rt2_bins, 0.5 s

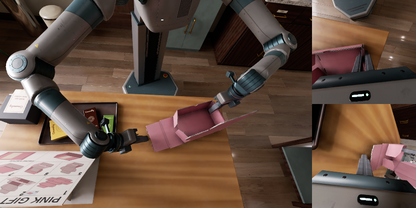R 565 -319 820, 5 67 -74, 5 74 67, 0. L 565 64 835, -1 -10 -100, 7 99 -10, 9. Base. Camera 683 -393 1482, -36 26 -90, 40 91 11

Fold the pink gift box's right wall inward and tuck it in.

0 128 133 127 128 128 128 255 128 127 128 137 129 128 252 128 128 128
